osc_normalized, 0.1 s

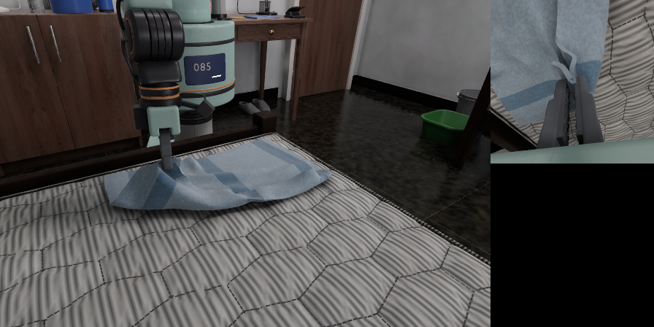R 604 -286 622, 10 -5 -99, 97 -21 11, 6. Camera 1078 -413 914, -74 46 -50, 52 86 2

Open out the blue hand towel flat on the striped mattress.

[0.050, -0.023, 0.009, 0.006, -0.024, -0.113, 0.82]
